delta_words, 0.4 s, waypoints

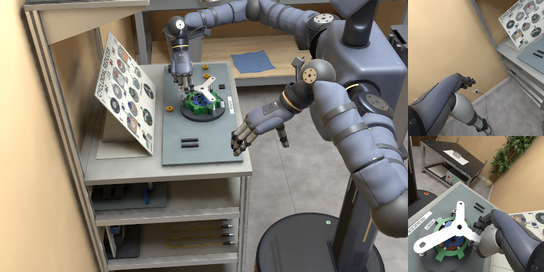R -73 939 1384, 9 100 1, 6 1 -100, 18, tips 16 29 124, 22 62 126, 5 61 125, -10 43 56, -22 42 51. L 120 717 814, 0 100 0, 100 0 3, 96, tips 15 12 123, 21 -106 124, 4 -106 125, -13 -107 122, -28 -104 102. Base. Camera 1053, -1 65 76, 100 2 0

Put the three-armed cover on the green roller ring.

R down 4 near 1 tipaway 0 close 15t503537483i499479492m501485493r500500500l501500500 L near 1 B500500500
